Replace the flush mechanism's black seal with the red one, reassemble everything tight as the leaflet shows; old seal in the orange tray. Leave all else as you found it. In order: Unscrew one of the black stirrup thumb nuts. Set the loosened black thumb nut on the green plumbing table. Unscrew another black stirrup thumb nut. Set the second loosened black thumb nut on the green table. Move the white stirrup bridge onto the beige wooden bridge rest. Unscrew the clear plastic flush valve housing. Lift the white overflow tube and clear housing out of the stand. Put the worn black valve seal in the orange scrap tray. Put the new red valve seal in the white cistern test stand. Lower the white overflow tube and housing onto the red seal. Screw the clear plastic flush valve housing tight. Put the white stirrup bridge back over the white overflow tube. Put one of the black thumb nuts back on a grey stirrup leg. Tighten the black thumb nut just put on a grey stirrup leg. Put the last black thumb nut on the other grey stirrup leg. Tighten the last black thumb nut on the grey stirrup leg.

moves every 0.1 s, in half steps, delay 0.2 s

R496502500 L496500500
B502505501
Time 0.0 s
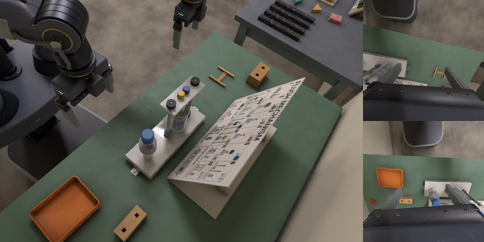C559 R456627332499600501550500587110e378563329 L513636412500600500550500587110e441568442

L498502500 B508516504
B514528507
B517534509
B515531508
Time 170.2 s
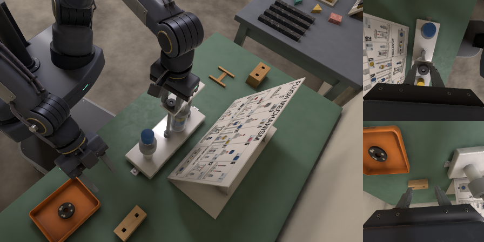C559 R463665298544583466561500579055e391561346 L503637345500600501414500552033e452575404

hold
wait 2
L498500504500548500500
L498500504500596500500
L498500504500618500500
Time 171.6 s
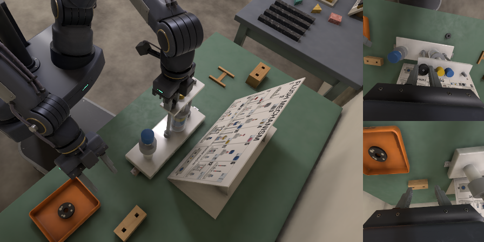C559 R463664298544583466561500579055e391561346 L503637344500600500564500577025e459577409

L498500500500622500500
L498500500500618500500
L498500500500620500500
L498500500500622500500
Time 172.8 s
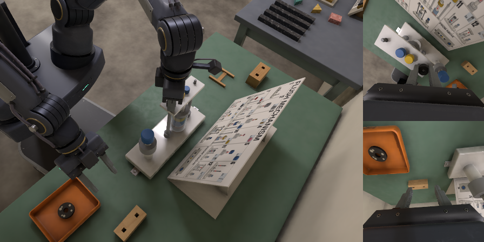C559 R463664298544583466561500579055e391561346 L503637345500600500484500401025e470583416

L496500502500530500500
hold
hold
hold
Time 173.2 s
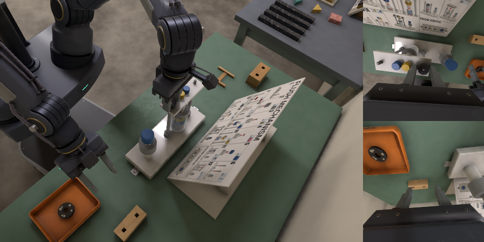C559 R463665298544583466561500579055e391561346 L503637345500600500444500417034e472584417

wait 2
L498502502500452500500
L498502502500404500500
L498500500500382500500
L498502500500380500500
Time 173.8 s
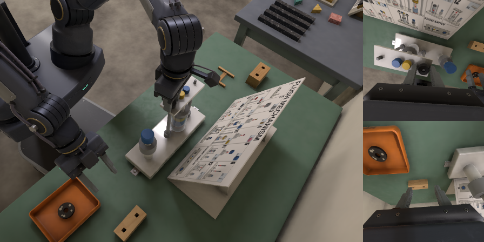C559 R463665298544583466561500579055e391561346 L503637345500600500454500411034e472584416

L498502502500380500500
L498500502500382498500
L498500502500382498500
L498500500500382500500
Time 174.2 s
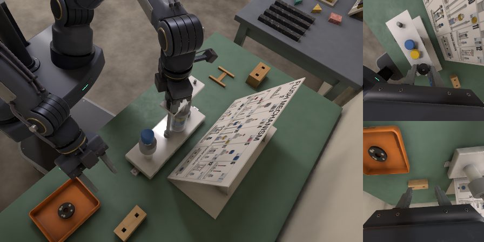C559 R463665298544583466561500579055e391561346 L503637345499600500547500412034e468582415

L498502502500380500500
L498502502500382500500
L498502502500380500500
L498502502500380500500
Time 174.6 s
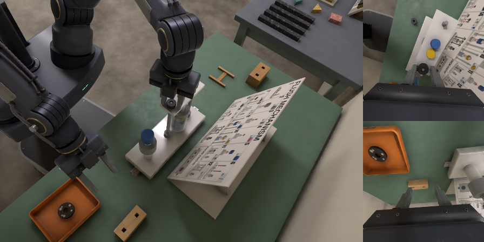C559 R463665298544583466561500579055e391561346 L503637344500600500598500478034e465579413

L498502502500380500500
L498502502500380500500
L498500502500382500500
L498500502500382500500
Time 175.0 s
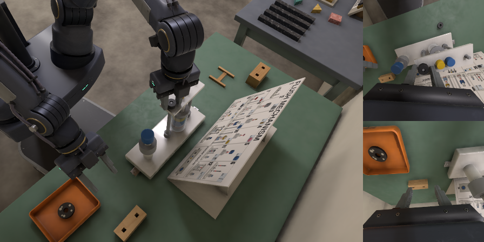C559 R463665298544583466561500579055e391561346 L503637344500600500579500561034e461577411

L498502502500382500500
L498502500500380500500
L498502500500382498500
L498502500500382498500
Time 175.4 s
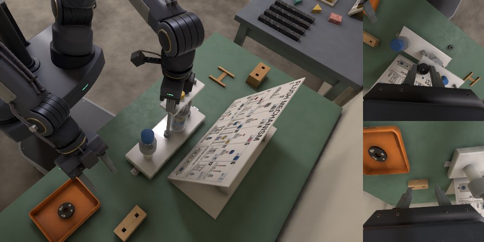C559 R463665298544583466561500579055e391561346 L503637344500600500506500600034e457576408

L496502502500382500500e488498490
L498502504500386500483
L498502502500426500500
L498502500500464500500
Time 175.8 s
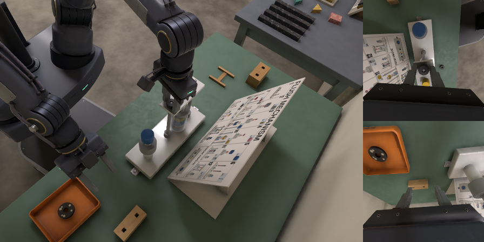C559 R463665298544583466561500579055e391561346 L503637344500600500436500577034e454575405

L498502502
hold
hold
hold
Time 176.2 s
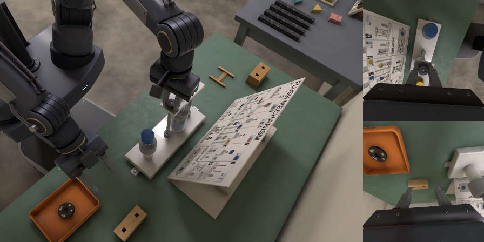C559 R463665298544583466561500579055e391561346 L503637345500600500413500550025e453575404

hold
L498502502500548500500
L498502502500596500500
L498502502500618500500
L498502502500622500500
L500502502500620500500
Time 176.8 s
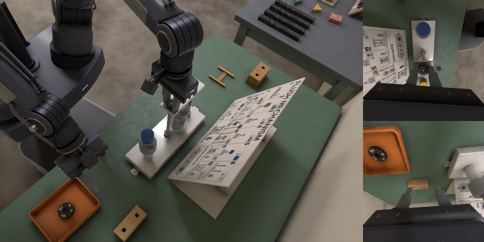C559 R463665298544583466561500579055e391561346 L503637344500600501434500575025e454575405

L500502502500620500500
L500502502500620500500
L500502500500620500500
L500502500500620500500
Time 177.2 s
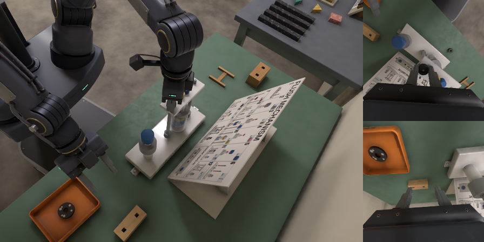C559 R463665298544583466561500579055e391561346 L503637344500600500515500599025e458576408

L500502500500622500500
L498502500500620500500
L498502500500620500500
L498502500500620500500
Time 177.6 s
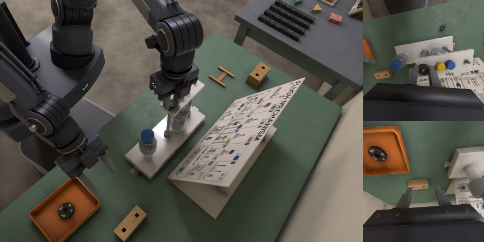C559 R463665298544583466561500579055e391561346 L503637344500600500579500561025e461578411

L498502500500620500500
L498502500500620500500
L498502500500622500500
L498502500500622500500
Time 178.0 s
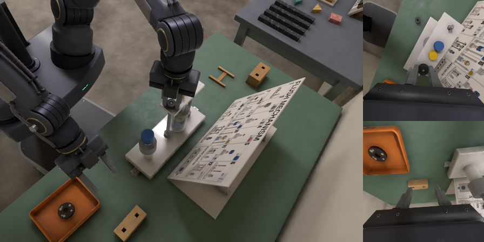C559 R463665298544583466561500579055e391561346 L503637344500600500595500469025e465579413

L498502500500620500500
L498502502498618500500
L498502502498620500500
L496502502500622500500
